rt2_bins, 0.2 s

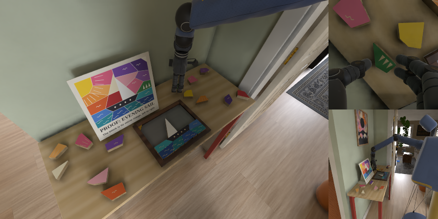R 885 -45 30, 1 0 -100, -97 26 -1, 49, tips 0 -36 177, 15 35 178, -15 35 178. Base. Camera 308 216 629, 57 -21 -80, -26 -96 7

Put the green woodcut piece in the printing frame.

0 128 128 125 128 128 128 173 128 128 128 128 128 128 128 128 128 128 128 128
